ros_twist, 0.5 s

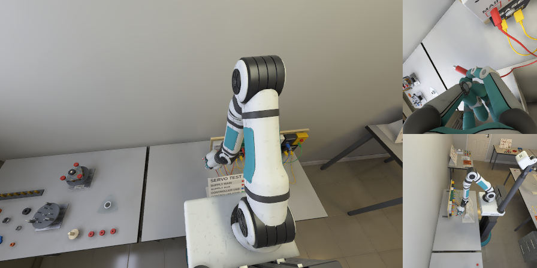R 431 75 1023, 35 30 -89, -93 -1 -37, 18, tips 0 32 87, 5 -5 143, -8 -8 125, -6 3 142, 19 3 102. Base. Camera 15 176 1875, 59 -9 -80, -14 -99 0

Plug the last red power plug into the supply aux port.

twist: {linear: {x: 0.027, y: -0.171, z: -0.045}, angular: {x: 0.07, y: 0.00, z: -1.16}}
gripper: {position: 0.026}
thumb: {thumb_x: 0.000, thumb_y: 0.000, thumb_z: 0.000}
index: {index_x: 0.000, index_y: 0.000, index_z: 0.000}
middle: {middle_x: 0.000, middle_y: 0.000, middle_z: 0.000}
ring: {ring_x: 0.000, ring_y: 0.000, ring_z: 0.000}
little: {little_x: 0.000, little_y: 0.000, little_z: 0.000}
cmd_vel: {linear: {x: 0.000, y: 0.000}, angular: {z: 0.000}}
